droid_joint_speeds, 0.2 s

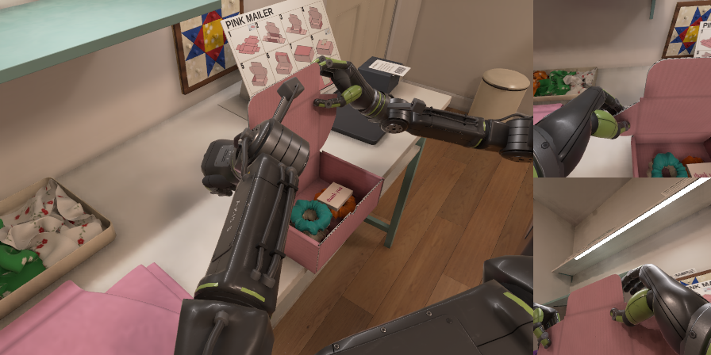R joints 25 37 -35 101 17 24 70, 524 -79 238, 36 93 0, 50 -19 84, 41, tips 15 19 125, 21 75 125, 4 75 125, -12 75 122, -27 78 110. L joints 73 60 -71 123 49 -62 96, 505 160 174, 18 -52 -84, -95 -30 -1, 0, tips 15 -38 125, 21 -55 125, 4 -53 126, -13 -51 122, -28 -53 109. Torso joints 340. Base. Camera 135 528 596, 50 -58 -64, -76 -65 0

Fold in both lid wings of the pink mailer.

[0.11, 0.00, -0.08, -0.18, -0.22, 0.40, -0.16, 0.57, 0.000, 0.000, 0.000, 0.000, 0.000, 0.000, 0.000, 0.000, 0.000, 0.000, 0.000, 0.000, 0.000, 0.000, 0.000, 0.00, 0.00, 0.00, 0.00, 0.00, 0.00, 0.00, 1.00, 0.015, -0.082, -0.038, -0.004, 0.053, -0.022, 0.000, 0.015, -0.013, 0.000, 0.009, -0.002, 0.000, 0.008, 0.000, 0.000, 0.000, 0.000, 0.00]
